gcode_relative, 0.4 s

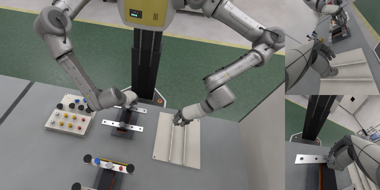R 497 3 102, 0 0 -100, -87 50 0, 25, tips 15 30 134, 26 71 135, 7 70 135, -11 43 71. L 540 295 134, 0 0 -100, -37 93 0, 40, tips 14 -23 134, 26 -79 135, 7 -79 135, -11 -43 71. Base. Camera 968 137 860, -59 -8 -80, -20 98 5

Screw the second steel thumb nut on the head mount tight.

T1 G91 G1 X-1.0 Y-0.3 Z0.4 A-0.2 B0.1 C-3.3 S7.4
T1 M100 (thumb) 1.3 13.9 -4.6
T1 M100 (index) -0.7 -4.3 -1.5
T1 M100 (middle) 0.0 -4.8 -2.5
T1 M100 (ring) 0.0 0.0 -3.1
